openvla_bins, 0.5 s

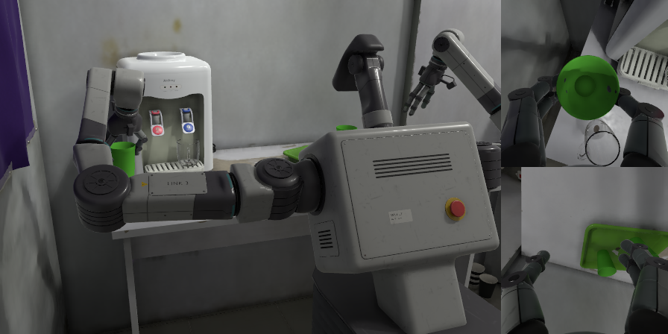R 574 -206 1546, -25 82 52, -67 24 -70, 105, tips 0 -62 146, 12 61 147, -12 61 147. L -366 -38 1275, -27 71 65, 82 -18 54, 61, tips 0 43 145, 12 -35 146, -12 -34 146. Camera 515, 1 -94 -33

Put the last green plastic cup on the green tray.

128 128 128 128 128 128 214 128 128 128 128 128 128 128 128 128 136 116 128 128 128 128 93 128 128 128 128 128 128 128 128 128
